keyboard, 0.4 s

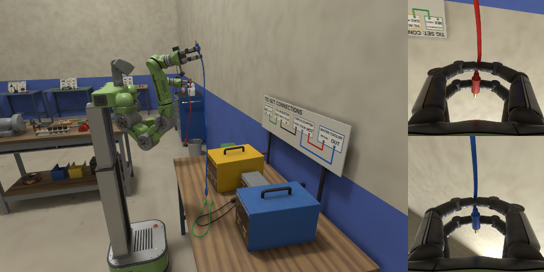R -16 -3 1131, 93 -21 -30, 30 -3 95, 0, tips 19 -9 131, 18 6 132, -18 12 130, -18 -14 130. L -105 235 1825, 92 16 36, -36 2 93, 0, tips 18 10 130, 18 -5 131, -18 -13 129, -18 13 129. Base. Camera 877, -1 35 94, 100 2 0

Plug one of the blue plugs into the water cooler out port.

-
